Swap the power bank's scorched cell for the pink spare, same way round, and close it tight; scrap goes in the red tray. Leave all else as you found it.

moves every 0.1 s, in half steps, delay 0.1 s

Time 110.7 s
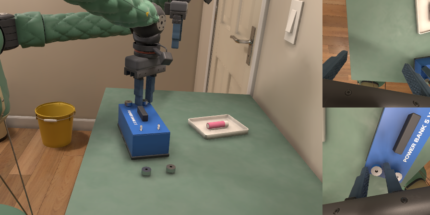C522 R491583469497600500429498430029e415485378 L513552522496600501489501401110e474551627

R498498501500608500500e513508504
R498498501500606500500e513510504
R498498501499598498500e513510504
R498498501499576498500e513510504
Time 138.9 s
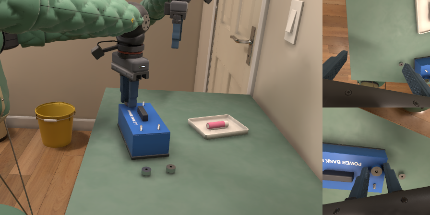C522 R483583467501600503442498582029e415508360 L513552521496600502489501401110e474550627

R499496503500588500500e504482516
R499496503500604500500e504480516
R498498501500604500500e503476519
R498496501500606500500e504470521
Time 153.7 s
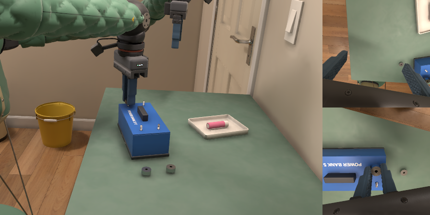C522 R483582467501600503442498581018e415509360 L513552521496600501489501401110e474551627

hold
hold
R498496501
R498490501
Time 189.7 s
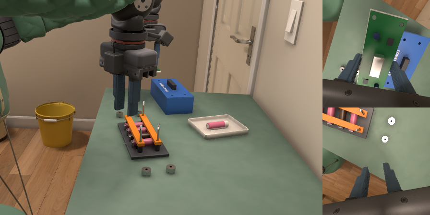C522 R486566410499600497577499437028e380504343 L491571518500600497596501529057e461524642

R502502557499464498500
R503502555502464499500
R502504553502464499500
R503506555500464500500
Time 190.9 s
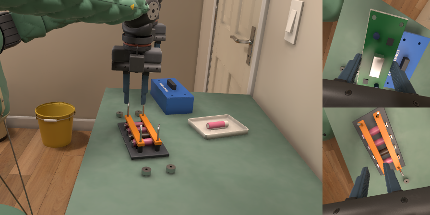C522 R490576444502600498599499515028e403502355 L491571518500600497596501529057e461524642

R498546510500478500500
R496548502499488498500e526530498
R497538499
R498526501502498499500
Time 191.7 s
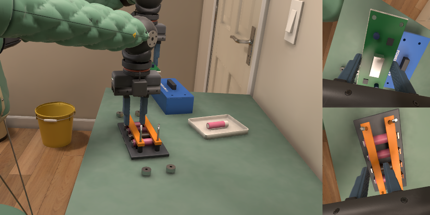C522 R490589446502600499595498530028e406507354 L491571518500600497596501529057e461524642

hold
R499502503
R499508503
R499512503
R496514502
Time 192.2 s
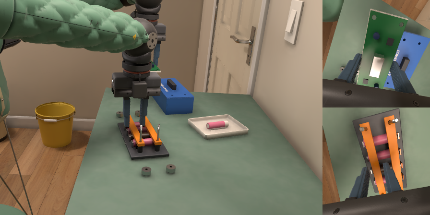C522 R490590446502600499595498530028e407507354 L491571518500600497596501529057e461524642

R496514502
R496512502
hold
R498500501
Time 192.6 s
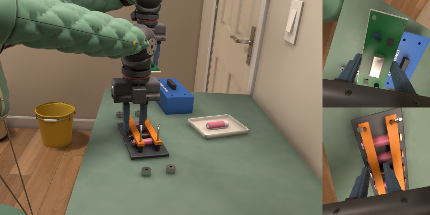C522 R490594446502600499595498530028e407508354 L491571518500600497596501529057e461524642

hold
hold
R498496501500500500494
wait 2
R499498503500500500494
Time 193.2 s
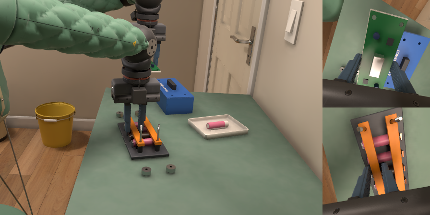C522 R490594446502600499595498530022e407509354 L491571518500600497596501529057e461524642

hold
R496496502498500501494
hold
hold
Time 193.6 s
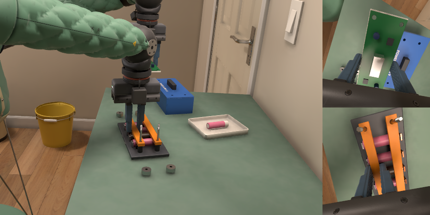C522 R490594446502600498595499530015e408508355 L491571518500600497596501529057e461524642

hold
R498498501499500498495
R498498501499500498504
R498498501500500500500
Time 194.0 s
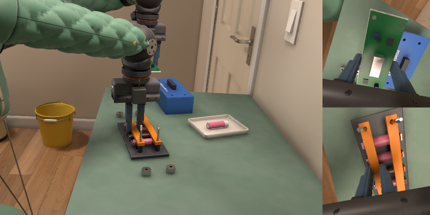C522 R490594446502600498595498530015e408508355 L491571518500600497596501529057e461524642

hold
R498496501
R498492501
R499488503
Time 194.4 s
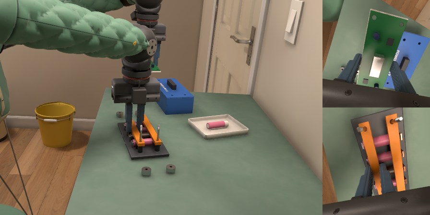C522 R490594446502600498595499530015e407508355 L491571518500600497596501529057e461524642

R498482501
R496478502
R498476501
R498476501
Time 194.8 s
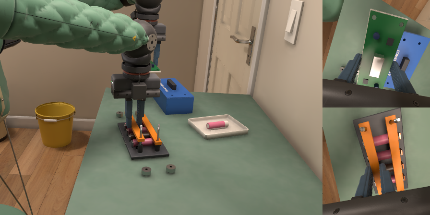C522 R490590446502600498595499530015e407507355 L491571518500600497596501529057e461524642

R498478501
R498478501
R499478503e508504503
R499478503
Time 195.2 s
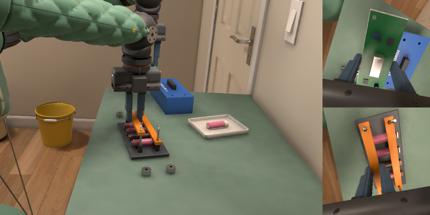C522 R490586446502600498595498530015e405505355 L491571518500600497596501529057e461524642

R498482501
R496486502
R496490502
hold
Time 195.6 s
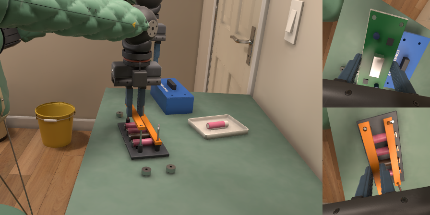C522 R490583446502600498595499530015e405505355 L491571518500600497596501529057e461524642

hold
hold
R499492503
R499484503
R498480501
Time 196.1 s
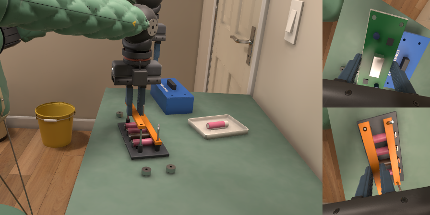C522 R490582446502600498595499530015e405504355 L491571518500600497596501529057e461524642

R497482499
R494480501
R487478500
R470482495
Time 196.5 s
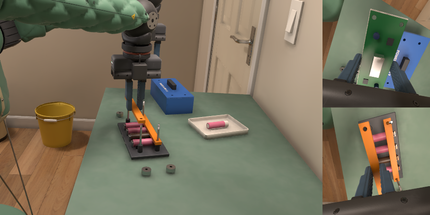C522 R489579446502600498595499530015e404503355 L491571518500600497596501529057e461524642

R455490491
R452500489e478516479
R455512487e483522479
R466530490e494524483
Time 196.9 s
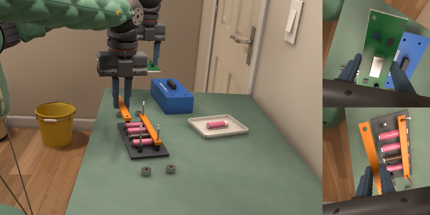C522 R480578443503600498595498530015e398504351 L491571518500600497596501529057e461524642

R479540495
R487548497
R493548499
R496548500e517504507
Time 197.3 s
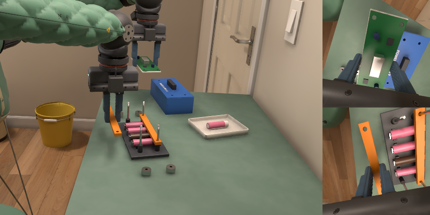C522 R477588442502600498595499530015e396508348 L491571518500600497596501529057e461524642

R496548502e519490515
R497538504e519492515
R497524504
R498516501
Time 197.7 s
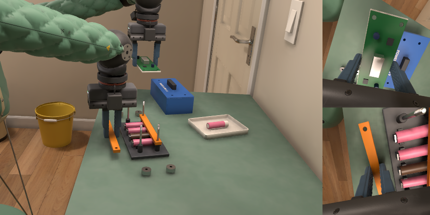C522 R476597442502600498595499530015e397507349 L491571518500600497596501529057e461524642

R498510501
R498506501
R497504504
hold
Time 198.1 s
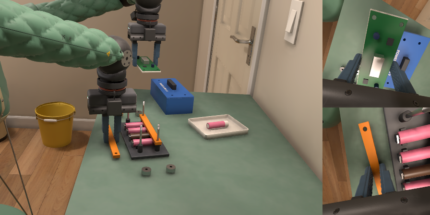C522 R476600442502600498595499530015e398508349 L491571518500600497596501529057e461524642

hold
R498496501
hold
R498498501500500500515
R498496501500500500513
hold
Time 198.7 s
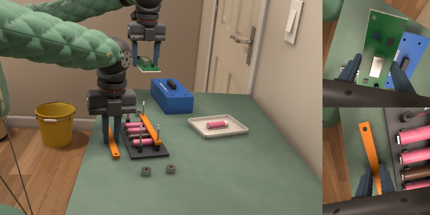C522 R476601442502600498595499530019e398508349 L491571518500600497596501529057e461524642

hold
hold
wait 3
R497484504
R499470503
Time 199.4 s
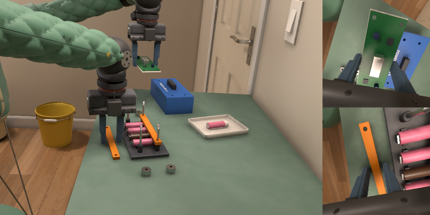C522 R476600442502600498595499530028e398508349 L491571518500600497596501529057e461524642

R499452503
R502442504
R514444506e511486512
R529454512e525490519
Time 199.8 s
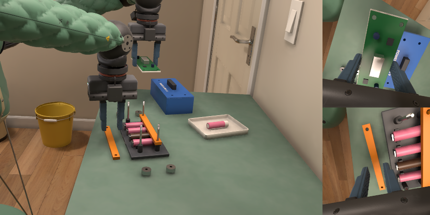C522 R478589442502600498595498530028e396504350 L491571518500600497596501529057e461524642

R542468517
R552480519
R556490519
R555496517
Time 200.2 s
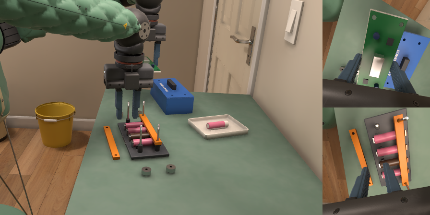C522 R487585445502600498595499530028e401501355 L491571518500600497596501529057e461524642

R553502516
R550506515
R532514511
R514520506e530520510
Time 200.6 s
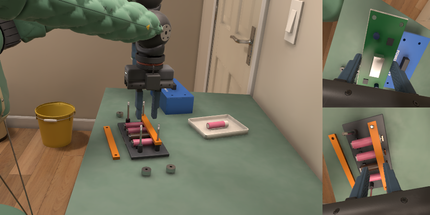C522 R498586449502600498595499530028e410500361 L491571518500600497596501529057e461524642

R504514503
hold
hold
hold
R498502501
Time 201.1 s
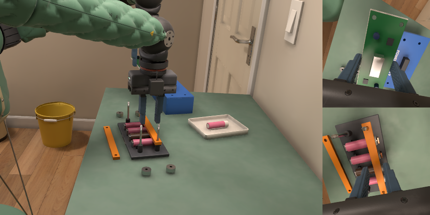C522 R500589449502600498595499530028e412502362 L491571518500600497596501529057e461524642

R498508501
R499514503
R499516503
R500514500
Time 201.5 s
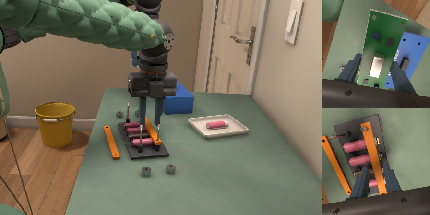C522 R500592449502600498595499530028e413503362 L491571518500600497596501529057e461524642

R500508500
R498502501
hold
hold
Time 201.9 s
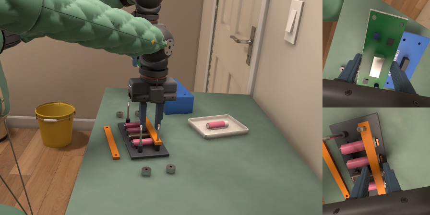C522 R500594449502600498595499530028e414504362 L491571518500600497596501529057e461524642

hold
R499498503500500500494
hold
R498496501
R498496501499500498494
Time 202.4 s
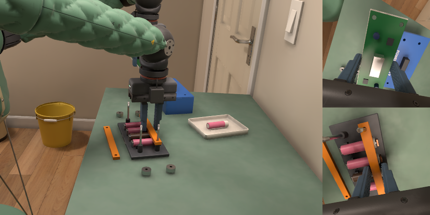C522 R500594449502600498595499530022e414504362 L491571518500600497596501529057e461524642

hold
R498496501500500500494
hold
hold
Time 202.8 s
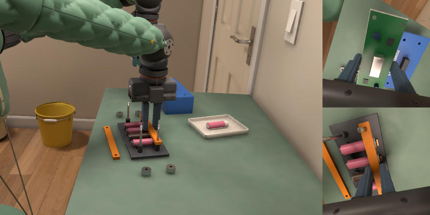C522 R500594449502600498595499530015e414503362 L491571518500600497596501529057e461524642

hold
R498498501500500500495
R498498501500500500504
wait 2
R498494501
R498488501
R498482501
R498478501
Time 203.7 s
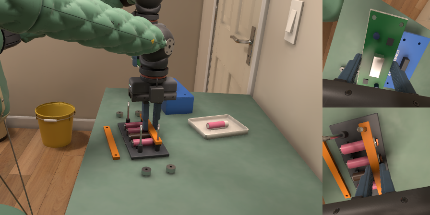C522 R500593449502600498595499530015e413503362 L491571518500600497596501529057e461524642

R498476501
R498476501
R498478501
R499478503
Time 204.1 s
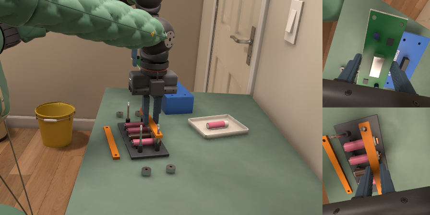C522 R500589449502600498595499530015e412501363 L491571518500600497596501529057e461524642

R497478504
R496478502
R498480501
R498486501
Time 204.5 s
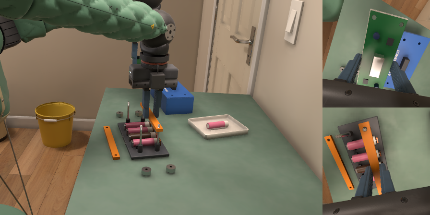C522 R500584449502600498595498530015e411500363 L491571518500600497596501529057e461524642

R496492502
hold
hold
hold
R498490501
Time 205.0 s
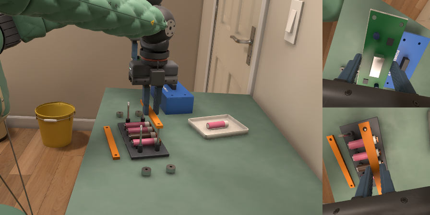C522 R500583449502600498595499530015e411499363 L491571518500600497596501529057e461524642

R498484501
R500480500
R500480500e511508504
R504478503
